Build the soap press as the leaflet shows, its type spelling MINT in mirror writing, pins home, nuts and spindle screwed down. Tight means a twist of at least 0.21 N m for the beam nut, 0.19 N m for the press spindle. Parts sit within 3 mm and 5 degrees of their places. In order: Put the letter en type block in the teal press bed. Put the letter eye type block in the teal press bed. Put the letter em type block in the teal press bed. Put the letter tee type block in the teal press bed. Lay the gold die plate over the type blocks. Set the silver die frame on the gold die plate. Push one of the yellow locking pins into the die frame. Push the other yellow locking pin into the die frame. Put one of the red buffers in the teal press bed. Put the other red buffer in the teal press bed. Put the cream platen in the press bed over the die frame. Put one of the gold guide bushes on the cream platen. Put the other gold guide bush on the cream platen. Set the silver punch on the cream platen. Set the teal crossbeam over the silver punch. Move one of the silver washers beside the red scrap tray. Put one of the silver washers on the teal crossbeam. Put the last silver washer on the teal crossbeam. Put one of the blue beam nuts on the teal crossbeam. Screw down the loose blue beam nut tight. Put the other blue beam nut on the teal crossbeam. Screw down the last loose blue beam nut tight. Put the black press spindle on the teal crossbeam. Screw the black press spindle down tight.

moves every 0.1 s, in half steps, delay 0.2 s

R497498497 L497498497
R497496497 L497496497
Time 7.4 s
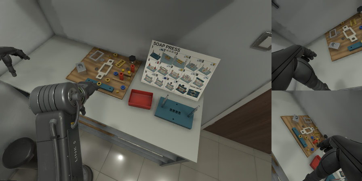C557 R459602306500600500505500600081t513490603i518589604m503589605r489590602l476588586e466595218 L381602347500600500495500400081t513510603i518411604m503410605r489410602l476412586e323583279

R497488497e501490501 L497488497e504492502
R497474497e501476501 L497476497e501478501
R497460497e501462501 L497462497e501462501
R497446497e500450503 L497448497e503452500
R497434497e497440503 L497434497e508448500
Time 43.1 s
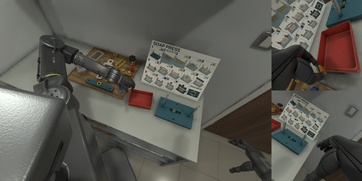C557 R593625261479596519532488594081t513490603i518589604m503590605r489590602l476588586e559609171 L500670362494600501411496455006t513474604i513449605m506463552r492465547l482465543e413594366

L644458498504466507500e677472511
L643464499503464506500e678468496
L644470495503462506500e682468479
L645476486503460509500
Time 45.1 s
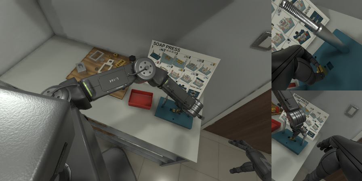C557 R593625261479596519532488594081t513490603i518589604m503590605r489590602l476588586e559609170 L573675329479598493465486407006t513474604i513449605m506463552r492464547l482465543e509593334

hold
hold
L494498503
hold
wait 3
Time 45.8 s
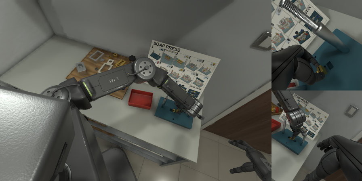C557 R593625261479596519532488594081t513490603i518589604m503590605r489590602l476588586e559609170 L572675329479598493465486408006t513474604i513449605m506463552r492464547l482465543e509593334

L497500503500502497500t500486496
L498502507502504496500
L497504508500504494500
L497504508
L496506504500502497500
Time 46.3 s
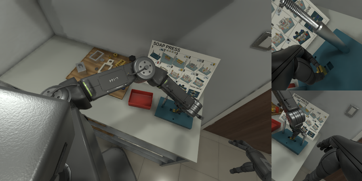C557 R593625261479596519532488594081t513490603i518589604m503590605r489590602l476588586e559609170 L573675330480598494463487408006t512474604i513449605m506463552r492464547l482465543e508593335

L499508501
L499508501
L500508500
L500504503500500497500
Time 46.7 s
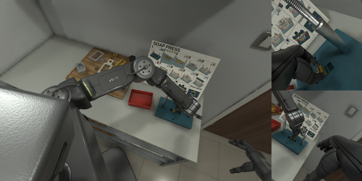C557 R593625261479596519532488594081t513490603i518589604m503590605r489590602l476588586e559609170 L573676330482598494462487408006t512474604i513449605m506463552r492464547l482465543e508594336

L499504501502500493500
L496506501505500485500
L492508500506500478500
L487512498508500473500
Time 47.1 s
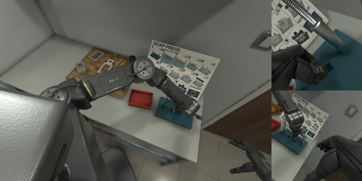C557 R593625261479596519532488594081t513490603i518589604m503590605r489590602l476588586e559609170 L573677330484598494462488408006t512475604i513449605m506463552r492464547l482465543e508595335

L484514498508500470500
L484516498508500473500t502485495
hold
hold
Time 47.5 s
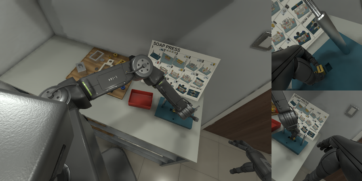C557 R593625261479596519532488594081t513490603i518589604m503590605r489590602l476588586e559609170 L572678330497600499461498408006t512475604i513450605m506463552r492464547l482465543e506594338

hold
hold
hold
L493506501499500499500
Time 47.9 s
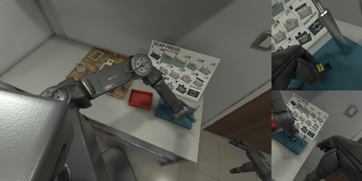C557 R593625261479596519532488594081t513490603i518589604m503590605r489590602l476588586e559609170 L572679330503600500461502408006t513474604i513449605m506463552r492464547l482465543e505594340

L491506503496498490500
L489506503492496480500
L487506504489494471500
L486508502488494467500
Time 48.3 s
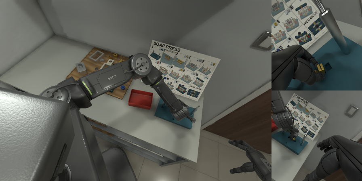C557 R593625261479596519532488594081t513490603i518589604m503590605r489590602l476588586e559609170 L572679330506600499461502408006t513474604i513449605m506463552r492464547l482465543e505594340

L486510502490494466500
L486510502488494467500e470528532
L489512503491494476500e474534525
L490514501493496484500e478534518
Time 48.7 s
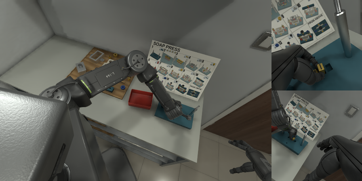C557 R593625261479596519532488594081t513490603i518589604m503590605r489590602l476588586e559609170 L571679330523597494464503407006t513474604i513449605m506463552r492464547l482465543e501594345

L493518501
L494520500
L496520501
L499500501500500500500
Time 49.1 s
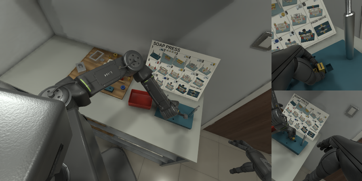C557 R593625261479596519532488594081t513490603i518589604m503590605r489590602l476588586e559609170 L571679330532594492467503406005t514474604i513449605m506463552r492464547l482465543e497598349

hold
hold
hold
hold
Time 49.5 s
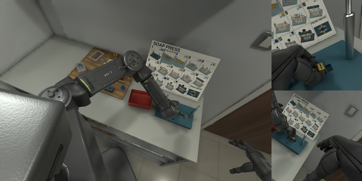C557 R594626261479596519532488594081t513490603i518589604m503590605r489590602l476588586e559609171 L571679330532594491466503406006t514474604i513449605m506463552r492464547l482465543e497599349

hold
L496500501t501488497i502512496
Lt500495499i501505499
L496498501t500501500i500499500
L496496501
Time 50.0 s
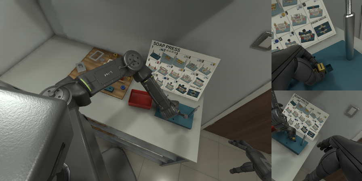C557 R593625261479596519532488594081t513490603i518589604m503590605r489590602l476588586e559609170 L571679330532594492467503406006t514474604i513449605m506463552r492464547l482465543e497599349

L496490501t500502500i500498500
L496484501t500502500i500498500
L494478500t500504500i500495500
L496478498t500505500i500493500m500501505r500501504l500501501
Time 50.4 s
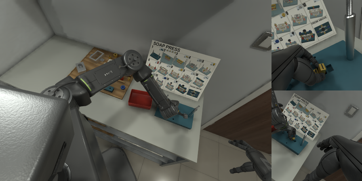C557 R593625261479596519532488594081t513490603i518589604m503590605r489590602l476588586e559609170 L571678331532594492467503406010t514477604i513446606m506463552r492464547l482465543e497598349

L497484500t499504500m500502506r500501503l501502503
Lt499503500m500501506r500501506l501502505
Lm499500505l500501504
Lm499499504r500501504l500500503
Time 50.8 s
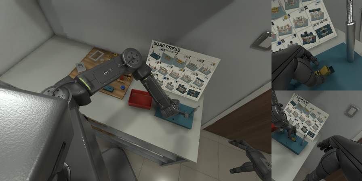C557 R593625261479596519532488594081t513490603i518589604m503590605r489590602l476588586e559609170 L570676330532594492467503406017t513481604i513440606m506464557r492465550l482466545e496597350

Lr500500502
L497498500l500500501
L497498500500500503500r500500501l500500501
L500496500503500509500
L504494499505502517500
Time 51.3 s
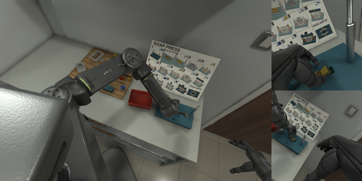C557 R593625261479596519532488594081t513490603i518589604m503590605r489590602l476588586e559609170 L571675330532594492467503406019t513482604i513439606m505464562r492466555l482467549e496596350

L509492497509502527500
L511490495512502538500e539482457
L513488493515502544500e548484446
L514488492516504548500e552488436
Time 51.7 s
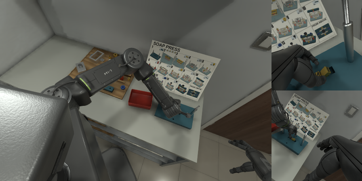C557 R593625261479596519532488594081t513490603i518589604m503590605r489590602l476588586e559609170 L571675330525597494466503406019t513482604i513439606m505464562r492466556l482467550e498595348

L513490490516504548500
L513492493516504551500
L513496493517502550500e553516414
L510498493516502548500e552508404
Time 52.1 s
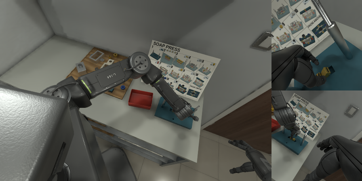C557 R593625261479596519532488594081t513490603i518589604m503590605r489590602l476588586e559609170 L573674330501600502464502407019t513482604i513439606m505464562r492466556l482467550e505593340

L510498493515502541500e551506399
L510496493512502536500e541508403
L507496496511502526500e532514420
L506496497507502519500e520512437
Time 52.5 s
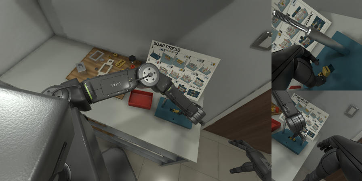C557 R593625261479596519532488594081t513490603i518589604m503590605r489590602l476588586e559609170 L574674329474596510462500407019t513482604i513439606m505464562r492466556l482467550e513594326

hold
hold
L497498500501500501500
hold
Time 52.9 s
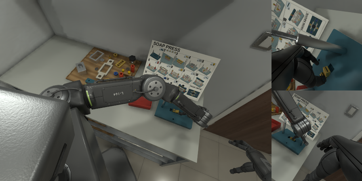C557 R593625261479596519532488594081t513490603i518589604m503590605r489590602l476588586e559609170 L575673329463592515462499408019t513482604i513439606m505464562r492466556l482467550e517595316

hold
hold
L496510501
L494520503501500499500
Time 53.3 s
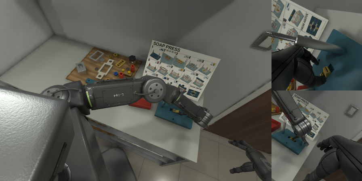C557 R593625261479596519532488594081t513490603i518589604m503590605r489590602l476588586e559609170 L575673329462591515462500408019t513482604i513439606m505464562r492466556l482467550e517596315

L494528503
L496528501t500498500i500503500
L494522500t500496500i500506500
Lt500496500
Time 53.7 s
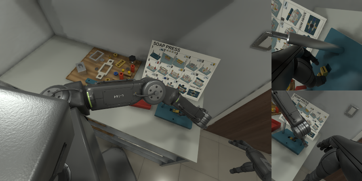C557 R593625261479596519532488594081t513490603i518589604m503590605r489590602l476588586e559609170 L575676329462591516462500408019t513482604i513439606m505464562r492466556l482467550e517598314

L494506500t500496500i500506500
Lt500497500i500506500
L496500501t500497500i500506500
Lt500497500i500506499
